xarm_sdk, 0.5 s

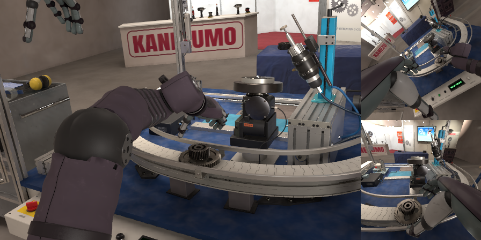R 823 -15 291, 32 47 -82, 90 -43 11, 90, tips 15 -11 139, 21 95 140, 4 94 140, -13 95 136, -27 98 121. L 514 135 609, 0 0 -100, -100 0 0, 114, tips 15 24 137, 21 -109 141, 4 -109 140, -13 -110 136, -28 -111 118. Camera -10 -476 670, 80 49 -35, 49 -87 -9
right.set_servo_cartesian([822.6, -14.5, 291.2, 172.5, -34.0, 68.8])
right.set_gripper_position(672)
right.move_thumb(15.3, -10.8, 139.4)
right.move_index(21.2, 94.6, 140.2)
right.move_middle(3.6, 94.4, 140.0)
right.move_ring(-12.8, 95.4, 135.8)
right.move_little(-27.3, 97.7, 120.8)
left.set_servo_cartesian([513.8, 135.0, 609.0, 179.8, 0.0, -90.0])
left.set_gripper_position(850)
left.move_thumb(15.0, 24.4, 137.4)
left.move_index(21.0, -109.2, 140.6)
left.move_middle(4.0, -109.3, 140.5)
left.move_ring(-12.5, -110.0, 135.9)
left.move_little(-28.1, -111.1, 118.1)

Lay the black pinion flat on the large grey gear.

right.set_servo_cartesian([804.0, -18.6, 299.2, 172.9, -33.7, 68.6])
right.set_gripper_position(675)
right.move_thumb(15.5, -10.5, 139.7)
right.move_middle(3.6, 94.3, 140.0)
right.move_ring(-12.7, 95.6, 135.8)
right.move_little(-27.3, 98.1, 120.3)
left.set_servo_cartesian([514.6, 134.8, 608.8, 179.9, 0.0, -90.0])
